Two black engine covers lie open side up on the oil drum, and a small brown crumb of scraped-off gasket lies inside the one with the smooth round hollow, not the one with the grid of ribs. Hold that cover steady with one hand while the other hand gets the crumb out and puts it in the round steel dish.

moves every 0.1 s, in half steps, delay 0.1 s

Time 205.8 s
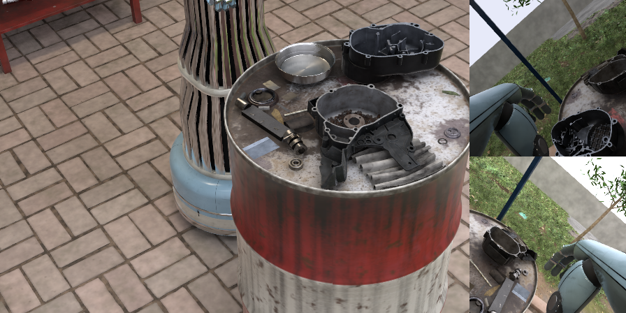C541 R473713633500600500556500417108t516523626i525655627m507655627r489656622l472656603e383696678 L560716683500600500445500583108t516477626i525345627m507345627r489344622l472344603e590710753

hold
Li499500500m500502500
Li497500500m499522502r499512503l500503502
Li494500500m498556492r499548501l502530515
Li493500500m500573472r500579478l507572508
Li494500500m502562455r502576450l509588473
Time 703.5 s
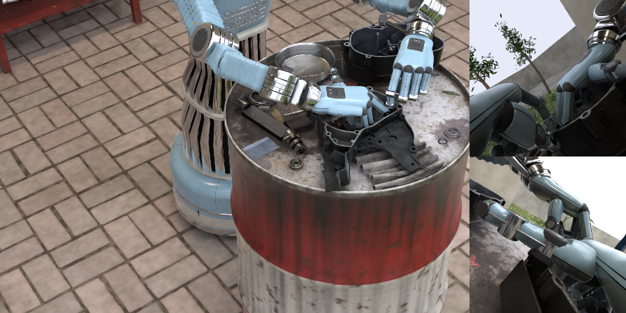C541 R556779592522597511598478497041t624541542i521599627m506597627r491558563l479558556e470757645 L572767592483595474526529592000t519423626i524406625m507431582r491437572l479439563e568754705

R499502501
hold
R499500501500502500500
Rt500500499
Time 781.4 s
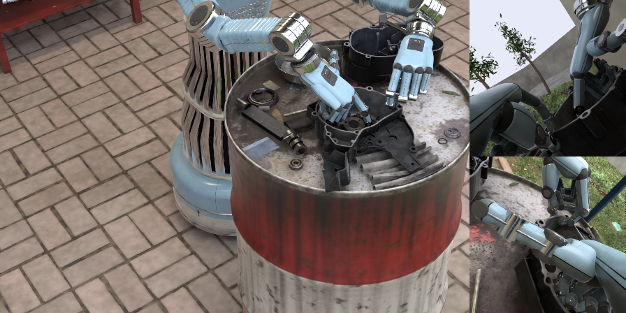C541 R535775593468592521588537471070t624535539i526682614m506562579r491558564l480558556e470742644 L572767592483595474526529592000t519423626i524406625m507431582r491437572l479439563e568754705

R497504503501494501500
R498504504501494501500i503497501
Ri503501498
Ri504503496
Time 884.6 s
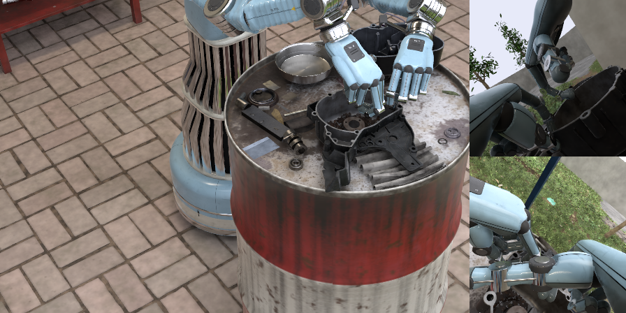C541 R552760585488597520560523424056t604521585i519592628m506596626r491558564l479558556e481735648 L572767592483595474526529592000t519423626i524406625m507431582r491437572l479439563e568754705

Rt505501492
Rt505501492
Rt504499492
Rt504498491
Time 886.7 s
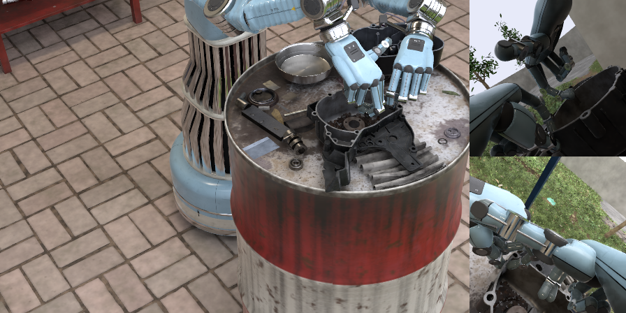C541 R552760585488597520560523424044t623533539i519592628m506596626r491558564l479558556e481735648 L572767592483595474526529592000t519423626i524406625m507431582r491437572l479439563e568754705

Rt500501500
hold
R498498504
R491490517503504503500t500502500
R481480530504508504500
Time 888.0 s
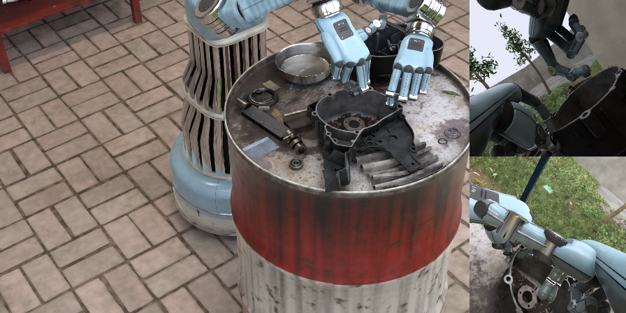C541 R546753596485595526552530420039t623538540i519592628m506596626r491558564l479558556e476735646 L572767592483595474526529592000t519423626i524406625m507431582r491437572l479439563e568754705

Ri501507499m501509501
Ri501509501m500510502
Ri501512503m500512504
Ri502512503m500512503
Ri503512502m500512503
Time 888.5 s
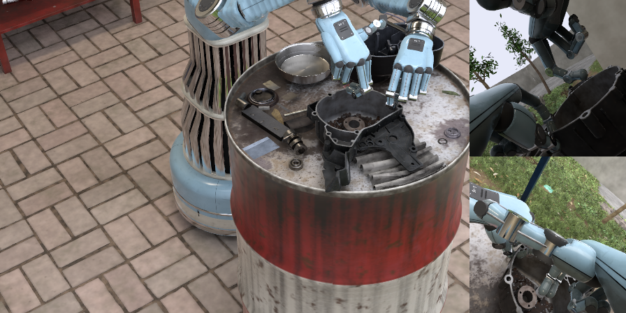C541 R546753596485595526552530420050t623538540i520602629m506607629r491558564l479558556e476735646 L572767592483595474526529592000t519423626i524406625m507431582r491437572l479439563e568754705

Ri502512502m500512502
Ri502513501m500513501
Ri501513500m500513501
Ri501513500m500513500
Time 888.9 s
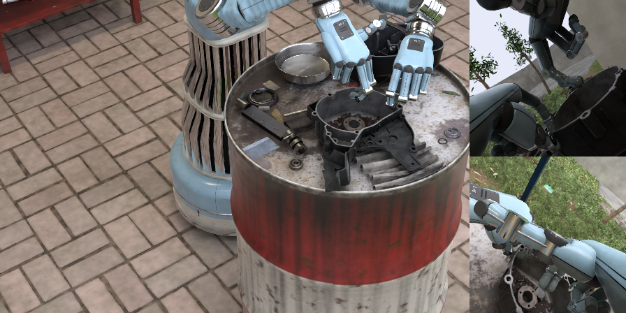C541 R546753596485595526552530420066t623538540i523618632m506623632r491558564l479558556e476735646 L572767592483595474526529592000t519423626i524406625m507431582r491437572l479439563e568754705

Ri501513499m500513500
Ri501513499m500513499
Ri501513498m500513499
Ri500513497m500512498l501500500
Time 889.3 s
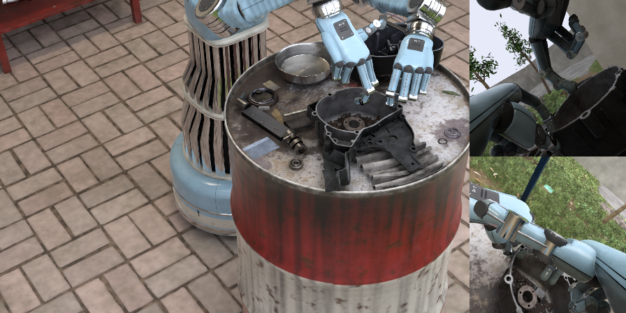C541 R546753596485595526552530420082t623538540i524634631m506640632r491558564l479558556e476735646 L572767592483595474526529592000t519423626i524406625m507431582r491437572l479439563e568754705

Ri500512497m501511497
Ri500509498m501510496
Ri501506499
Ri501505500
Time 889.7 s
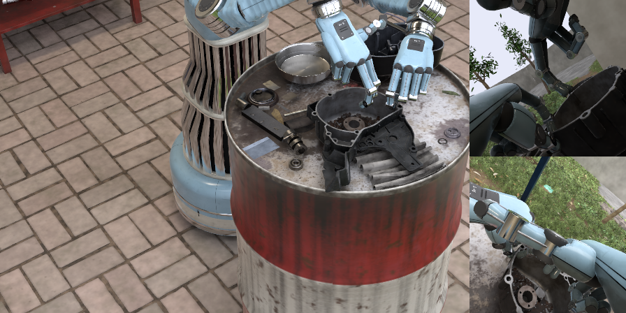C541 R546753596485595526552530420097t623538540i524649628m507654628r491558563l479558556e476735646 L572767592483595474526529592000t519423626i524406625m507431582r491437572l479439563e568754705

Ri500504500
Ri500504500
Ri500503500
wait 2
R496506501497490497500
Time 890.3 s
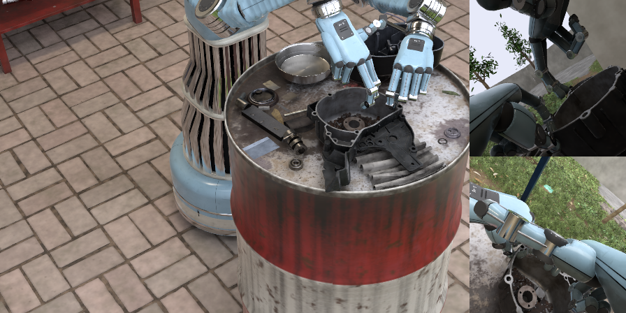C541 R546753596485595526552530420101t623538540i525655628m507655627r491558563l479558556e476735646 L572767592483595474526529592000t519423626i524406625m507431582r491437572l479439563e568754705

R494512500496480493500
R493514498496474490500
R493516501496472490500e462524488
R492518500496472490500
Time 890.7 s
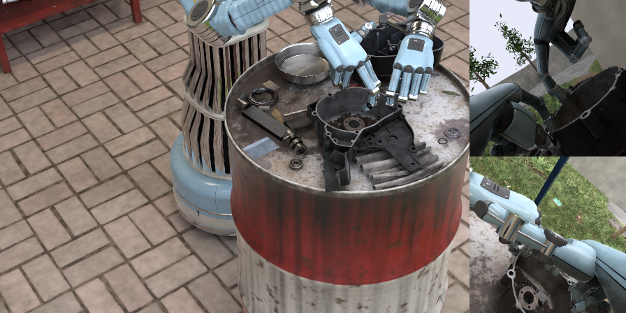C541 R545757596487597519570523432101t623538540i525655628m507655627r491558563l479558556e468740643 L572767592483595474526529592000t519423626i524406625m507431582r491437572l479439563e568754705

R492518500496472490500
R493518498498472489500
R493516498498472489500
R492516500496472490500
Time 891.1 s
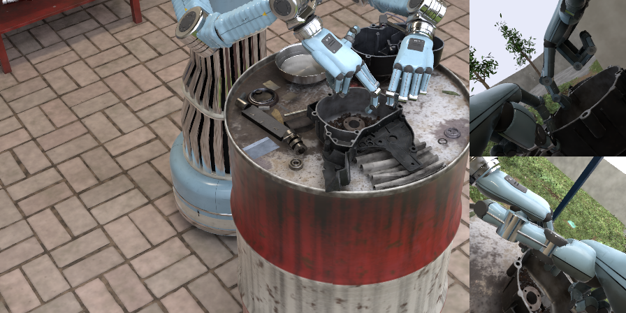C541 R543761595491599514584515448101t623538540i525655628m507655627r491558563l479558556e462746642 L572767592483595474526529592000t519423626i524406625m507431582r491437572l479439563e568753705

R492520500496472490500
R492524497498472489500
R492528494498472489500
R492534491499472490500
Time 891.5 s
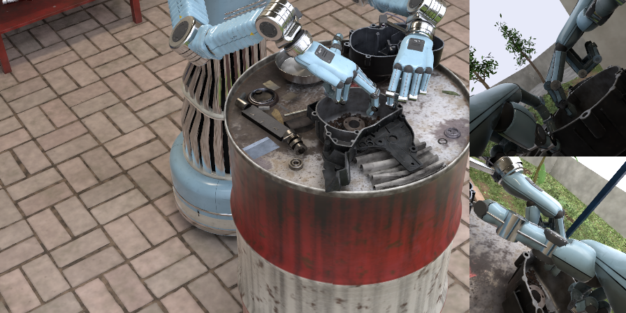C541 R542766594497599511594507468101t623538540i525655628m507655627r491558563l479558556e458752642 L572767592483595474526529592000t519423626i524406625m507431582r491437572l479439563e568753705

R493538490499474490500
R495540491501476489500
R495540494500478492500
R493538498499486496500
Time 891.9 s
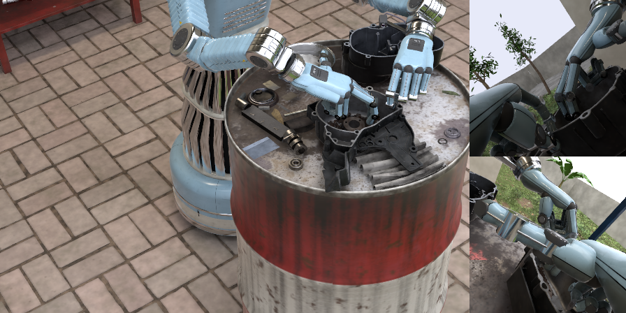C541 R541774592502599511599500484101t623538540i525655628m507655627r491558563l479558556e459756643 L572767592483595474526529592000t519423626i524406625m507431582r491437572l479439563e568753705

R494532503
R497520503
hold
hold
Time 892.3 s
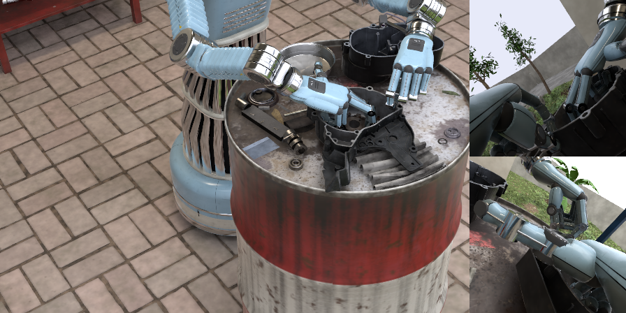C541 R540779592502599510599500486101t623538540i525655628m507655627r491558563l479558556e458759643 L572767592483595474526529592000t519423626i524406625m507431582r491437572l479439563e568753705

hold
R500500503
R500502503
R499504501
R497504500
hold
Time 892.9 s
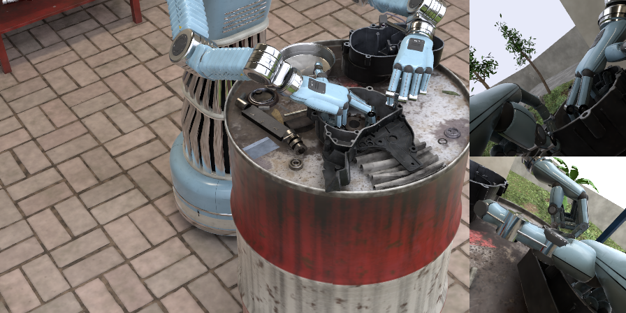C541 R540780592502599510599500486101t623538540i525655628m507655627r491558563l479558556e458760643 L572767592483595474526529592000t519423626i524406625m507431582r491437572l479439563e568753705

hold
hold
R501500501
R501502501
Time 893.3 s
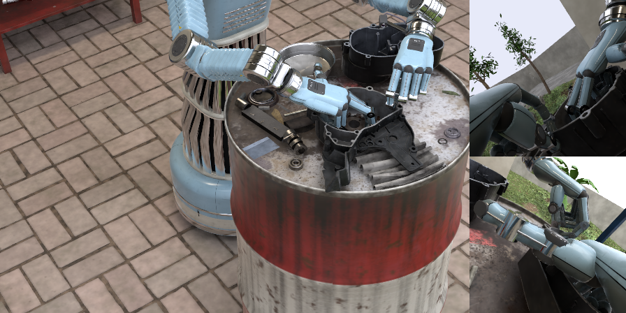C541 R540780592502599510599500486101t623538540i525655628m507655627r491558563l479558556e458760643 L572767592483595474526529592000t519423626i524406625m507431582r491437572l479439563e568753705

hold
R499502501
Rm499500500
hold
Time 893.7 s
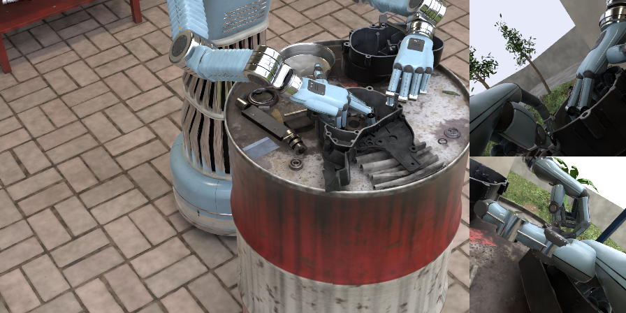C541 R540780592502599510599499486101t623538540i525655628m506656627r491558563l479558556e457760643 L572767592483595474526529592000t519423626i524406625m507431582r491437572l479439563e568753705

Rm499499501
Rm499498501
R500502500m499497501
Rm500497501
hold
Rm501497501
R499502501501500501500
Rm501498501
hold
